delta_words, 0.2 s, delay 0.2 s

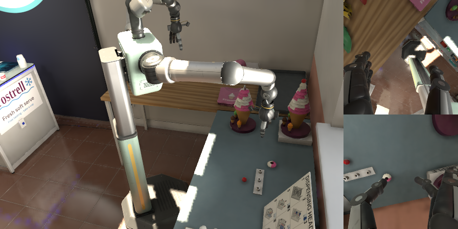R 404 954 1217, 0 100 4, 48 -4 87, 62, tips 0 -41 145, 23 98 133, 0 39 147, -23 103 129. L -27 658 1816, 0 100 0, 29 0 -96, 126, tips 0 76 145, 23 -74 147, 0 -74 147, -23 -74 147. Base. Camera 1902, -5 55 83, 100 10 0

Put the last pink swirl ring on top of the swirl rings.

R right 19 down 63 near 74 cw 1 tipright 1 open 1t500500500i500505495m500500500r500500500 L right 0 B500500500
